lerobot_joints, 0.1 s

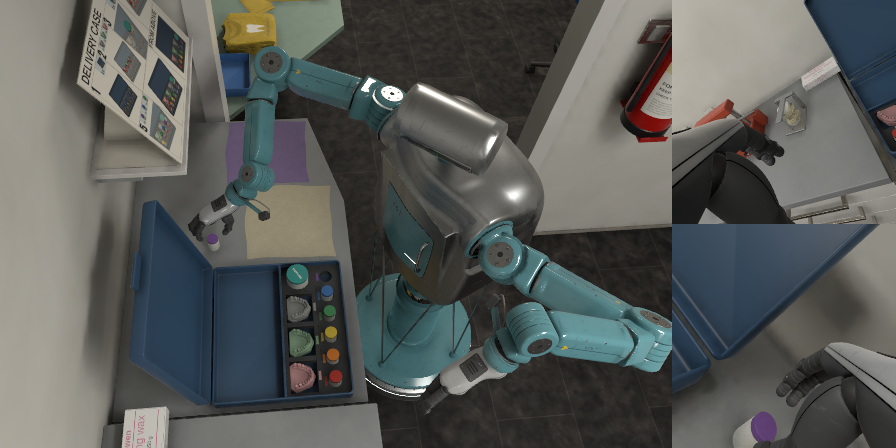R joints 109 54 -122 114 -147 59 -86, 555 -271 69, 17 -4 -99, 97 -15 17, 50, tips 15 14 124, 21 79 125, 4 79 125. L joints 66 113 -23 126 108 -78 25, 329 415 339, 0 0 -100, -100 0 0, 96, tips 15 12 123, 21 -106 124, 4 -106 125. Torso joints 297. Base. Camera 724 604 1454, -29 -46 -84, -88 48 4
{"right_j1.pos": 108.6, "right_j2.pos": 53.6, "right_j3.pos": -122.3, "right_j4.pos": 114.5, "right_j5.pos": -146.7, "right_j6.pos": 59.0, "right_j7.pos": -85.8, "right_grip.pos": 52, "right_thumb_x.pos": 15.0, "right_thumb_y.pos": 14.0, "right_thumb_z.pos": 124.0, "right_index_x.pos": 20.8, "right_index_y.pos": 79.3, "right_index_z.pos": 125.1, "right_middle_x.pos": 3.9, "right_middle_y.pos": 79.0, "right_middle_z.pos": 125.1, "left_j1.pos": 66.2, "left_j2.pos": 113.5, "left_j3.pos": -22.5, "left_j4.pos": 125.8, "left_j5.pos": 108.3, "left_j6.pos": -78.1, "left_j7.pos": 24.9, "left_grip.pos": 100, "left_thumb_x.pos": 15.1, "left_thumb_y.pos": 12.0, "left_thumb_z.pos": 123.1, "left_index_x.pos": 21.2, "left_index_y.pos": -105.6, "left_index_z.pos": 124.2, "left_middle_x.pos": 4.1, "left_middle_y.pos": -106.2, "left_middle_z.pos": 125.3, "t1.pos": 297.4, "forward.pos": 0.0, "left.pos": 0.0, "turn_left.pos": 0.0}

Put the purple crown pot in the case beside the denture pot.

{"right_j1.pos": 108.5, "right_j2.pos": 53.7, "right_j3.pos": -122.3, "right_j4.pos": 113.8, "right_j5.pos": -145.6, "right_j6.pos": 57.8, "right_j7.pos": -86.4, "right_grip.pos": 52, "right_thumb_x.pos": 15.1, "right_thumb_y.pos": 13.8, "right_thumb_z.pos": 124.0, "right_index_x.pos": 20.8, "right_index_y.pos": 79.4, "right_index_z.pos": 125.1, "right_middle_x.pos": 3.9, "right_middle_y.pos": 79.1, "right_middle_z.pos": 125.0, "left_j1.pos": 66.2, "left_j2.pos": 113.4, "left_j3.pos": -22.5, "left_j4.pos": 125.8, "left_j5.pos": 108.3, "left_j6.pos": -78.1, "left_j7.pos": 25.0, "left_grip.pos": 100, "left_thumb_x.pos": 15.1, "left_thumb_y.pos": 12.0, "left_thumb_z.pos": 123.1, "left_index_x.pos": 21.2, "left_index_y.pos": -105.6, "left_index_z.pos": 124.2, "left_middle_x.pos": 4.1, "left_middle_y.pos": -106.2, "left_middle_z.pos": 125.3, "t1.pos": 297.3, "forward.pos": 0.2, "left.pos": 0.0, "turn_left.pos": 0.0}
